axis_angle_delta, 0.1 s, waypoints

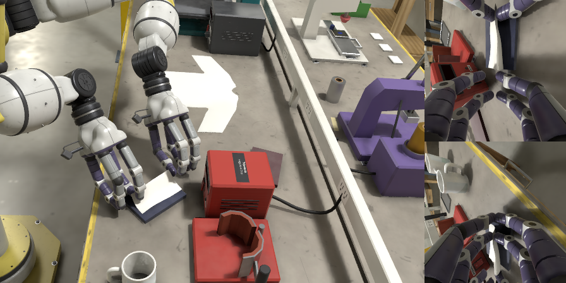R 739 104 926, 66 -14 -74, -73 15 -67, 0, tips 30 -8 235, 29 11 235, -29 6 232, -29 -16 238. L 786 305 927, 62 -27 -74, -73 15 -67, 25, tips 30 12 234, 29 -38 235, -29 -15 235, -29 15 234. Camera 1296 -501 1842, -35 68 -64, 83 54 12

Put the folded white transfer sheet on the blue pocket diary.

right position: 0.0 0.0 0.0; rotation: -0.43 -0.90 0.01 0.3; thumb: 0.0 2.4 -1.3; index: 0.0 -3.6 -2.0; middle: 0.0 -3.2 -1.7; ring: 0.0 4.2 -2.2
left position: -1.0 3.2 1.2; rotation: 0.14 -0.96 0.22 0.3; gripper: 2.5; thumb: 0.0 0.0 0.0; middle: 0.0 0.0 0.0; ring: 0.0 -0.1 0.1
